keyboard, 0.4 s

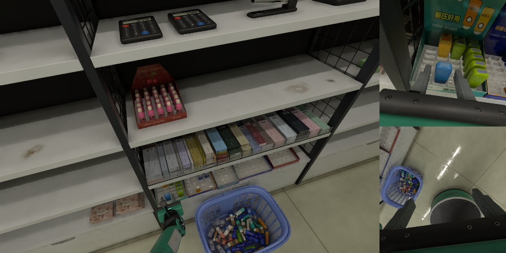R 668 385 302, 0 100 0, 88 0 -48, 110. L -171 898 425, -26 43 86, 96 0 29, 44. Camera 1234, -5 69 72, 100 7 0

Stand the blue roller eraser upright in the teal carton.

L> d14 r26 s51
